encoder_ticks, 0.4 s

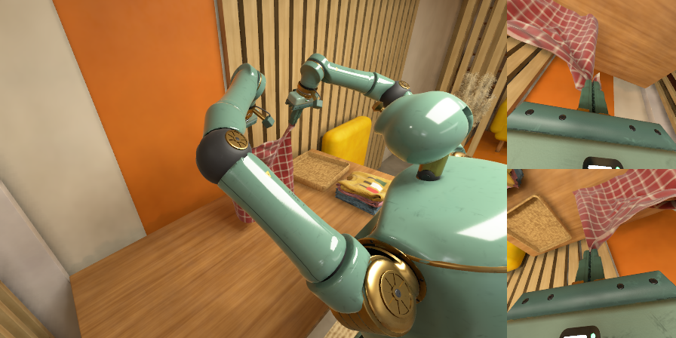R joints 137 31 -95 80 -118 112 -161, 608 -184 1175, 41 0 -91, 12 99 5, 2. L joints 144 20 -105 76 -105 104 -151, 602 110 1180, 41 1 -91, -14 99 -5, 2. Torso joints 229. Base. Camera 38 506 1477, 67 -55 -50, -66 -75 -6
3605,2405,969,2960,702,3324,220,2,3686,2276,852,2913,853,3228,330,2,229,0,0,2048

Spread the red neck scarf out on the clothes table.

3607,2401,968,2958,700,3327,224,0,3686,2278,852,2914,853,3227,329,0,229,0,0,2048
